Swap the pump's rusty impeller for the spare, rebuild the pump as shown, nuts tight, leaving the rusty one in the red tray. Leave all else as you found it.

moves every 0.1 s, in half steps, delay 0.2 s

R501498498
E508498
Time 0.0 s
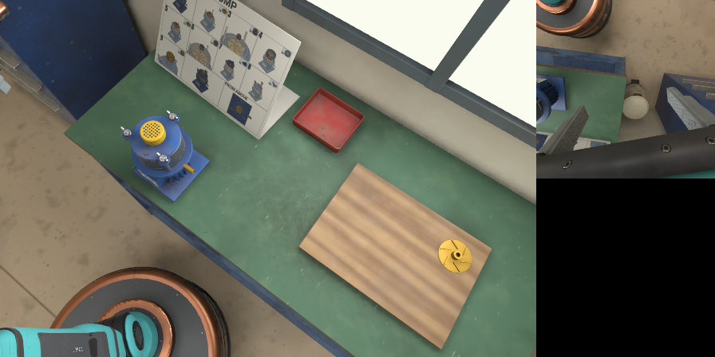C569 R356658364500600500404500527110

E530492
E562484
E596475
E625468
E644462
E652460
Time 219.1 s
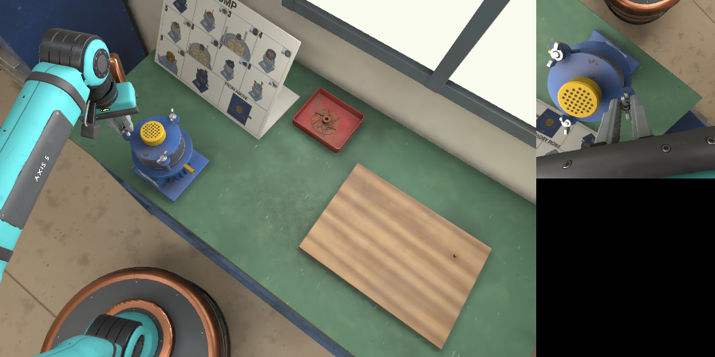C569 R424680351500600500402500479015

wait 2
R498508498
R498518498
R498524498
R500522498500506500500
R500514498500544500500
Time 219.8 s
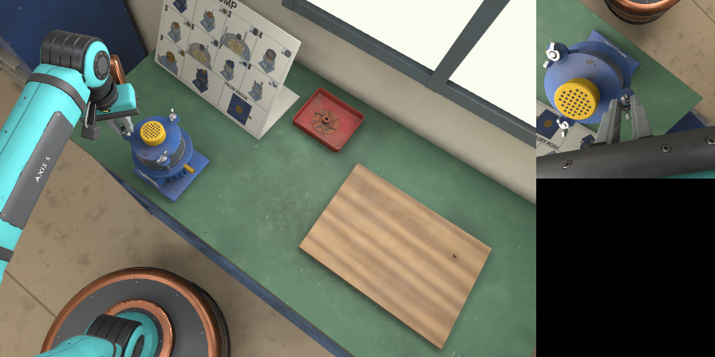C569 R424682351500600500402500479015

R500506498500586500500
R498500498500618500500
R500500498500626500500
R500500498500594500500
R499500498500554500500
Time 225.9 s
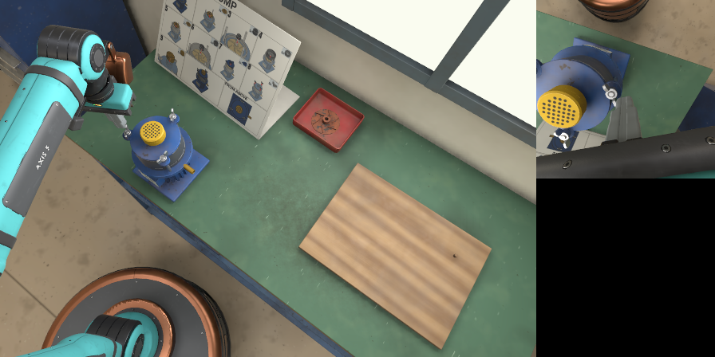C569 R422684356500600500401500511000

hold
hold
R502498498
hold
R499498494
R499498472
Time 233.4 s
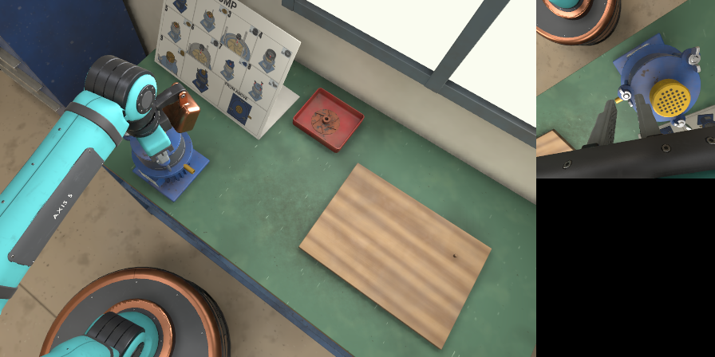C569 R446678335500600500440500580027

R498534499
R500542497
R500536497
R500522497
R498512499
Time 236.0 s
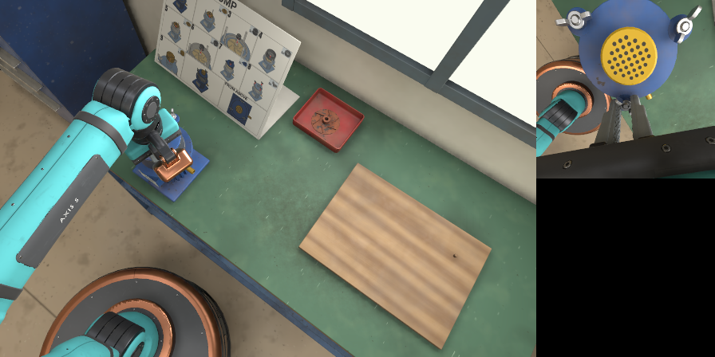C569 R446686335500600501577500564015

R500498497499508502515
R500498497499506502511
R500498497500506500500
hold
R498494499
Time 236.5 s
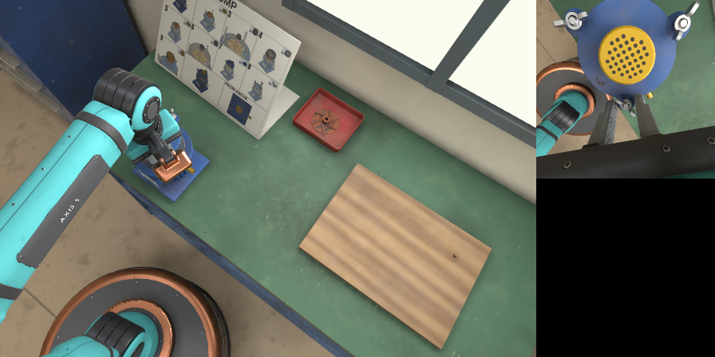C569 R446686335500600500579500562026

R498474499
R498452499500498500500
R501444506500480500500
R502452514500460500500
R503466525500440500500
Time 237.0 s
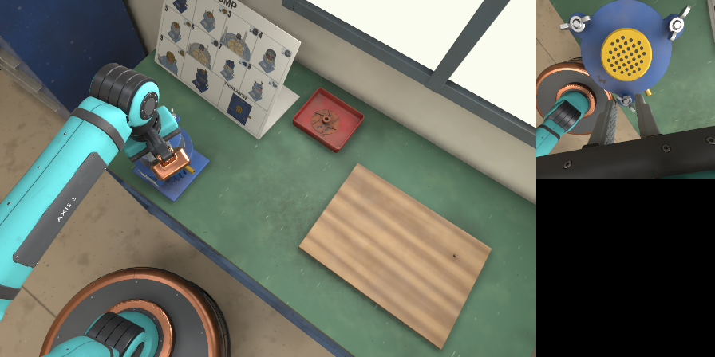C569 R446680335500600500578500563026

R503478535500428500500
R504486540500420500500
R504492542500418500505
R504494544500418500500
R504496544500418500500
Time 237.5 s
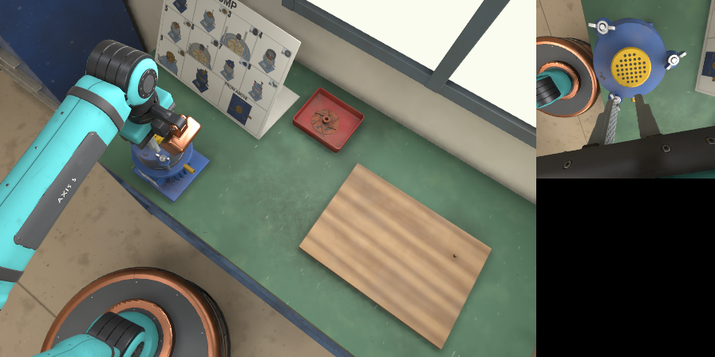C569 R446676341500600500545500589026

R503496545500416500500
R504498544500416500500
R504500542502416500500
R503500542502418500500
R504502543502418500500
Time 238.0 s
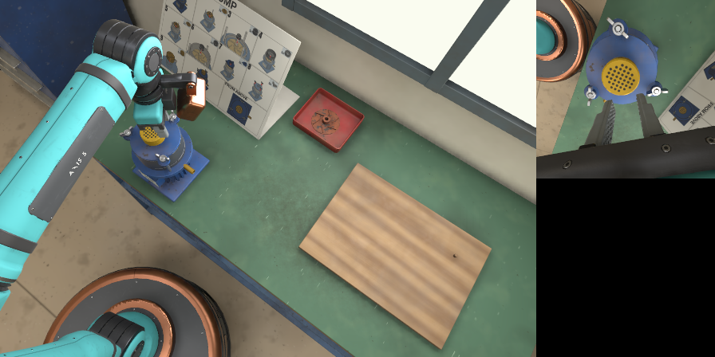C569 R447675350500600499488501599031

R504504543500418500500
R504510541500418500500
R502514536500422500500
R502512524502442501500
hold
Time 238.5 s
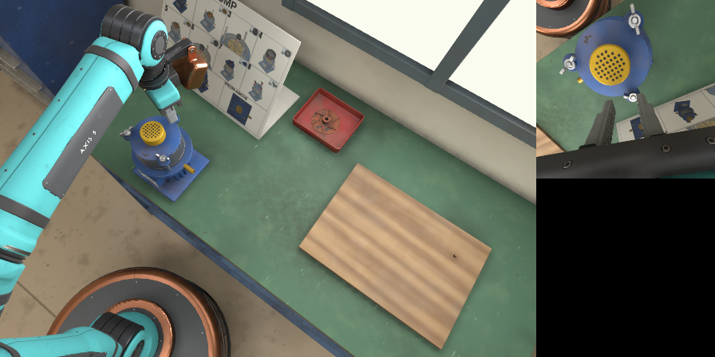C569 R448677360500600499432500573031

hold
hold
hold
hold
R499516498
R499534498
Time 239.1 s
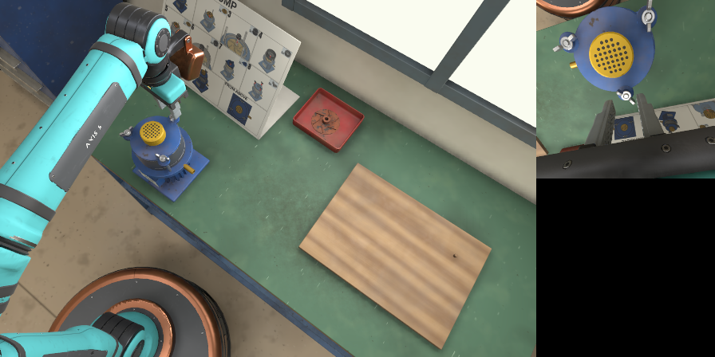C569 R449678362500600500422500562031

R499542498
R499536498
R499522498
R499512498
hold
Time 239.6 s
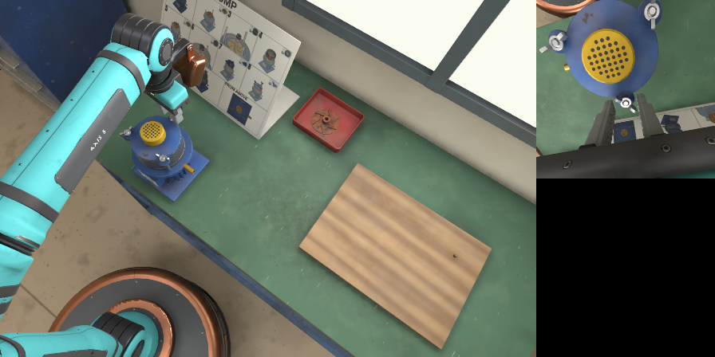C569 R449684362499600500422500563031

hold
R499498498500500500469
hold
hold
hold
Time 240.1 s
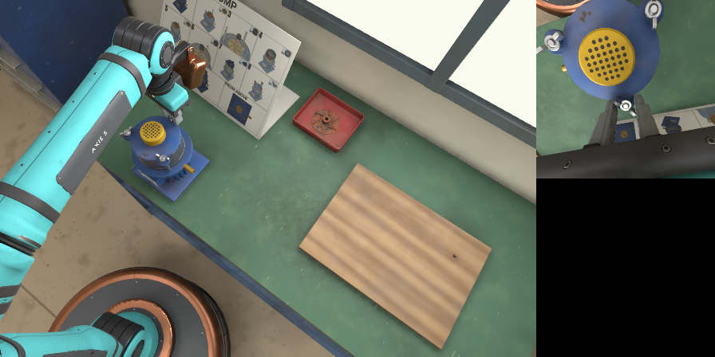C569 R449686362499600500422500563016

R500498497502506499500
R500498497500536500500
R500498497500572500500
R500498497500600500500
R500498497500612500500
R499498497500616500500
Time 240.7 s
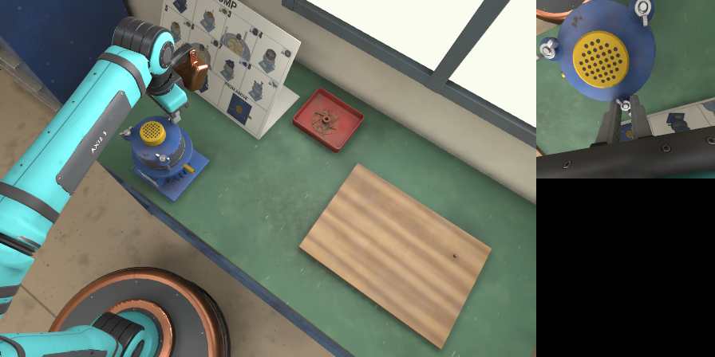C569 R449686362499600500438500578014

R499498497500618500500
R499498498498618499500
R500498498498614500500
R500498498498584500500
R500498498500550500500
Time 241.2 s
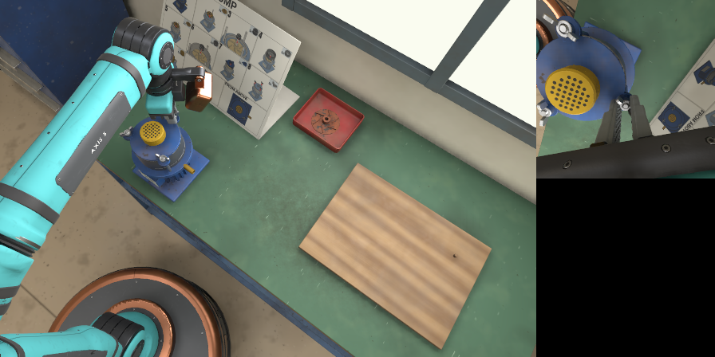C569 R449686362500600500512500599015

hold
hold
hold
hold
R499498498500506500514
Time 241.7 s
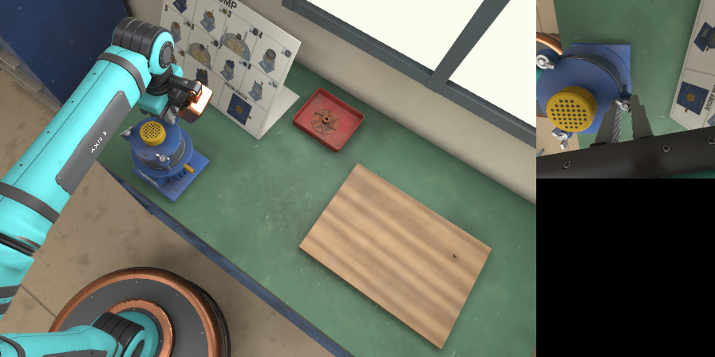C569 R449686362500600500537500593015

R499498498500506500511
hold
hold
R498484496
R498462496
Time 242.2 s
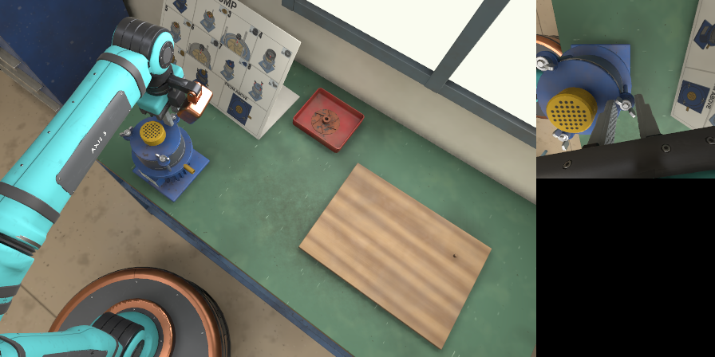C569 R449686362500600500540500592026

R491438484
R476424465
R457422440500500500534
R442424423
R440436417
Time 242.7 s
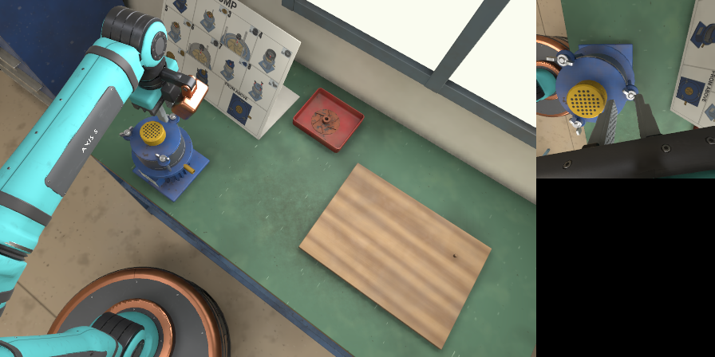C569 R446675358500600500540500592032

R446448426
R460462443
hold
R491490484
hold
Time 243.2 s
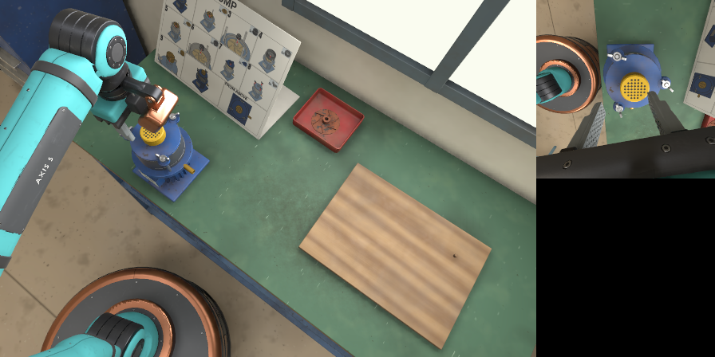C569 R436666345500600500540500592060

hold
hold
hold
hold
hold
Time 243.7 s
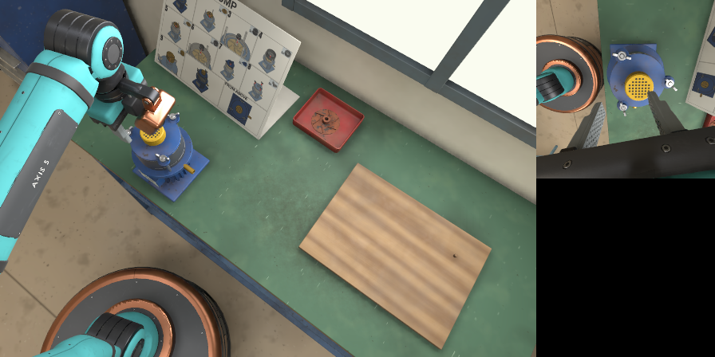C569 R436665344500600500540500592060

hold
hold
hold
hold
hold
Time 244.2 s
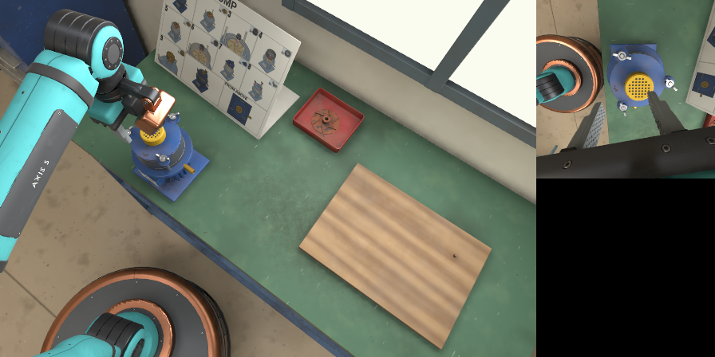C569 R436665344500600500540500592060

done
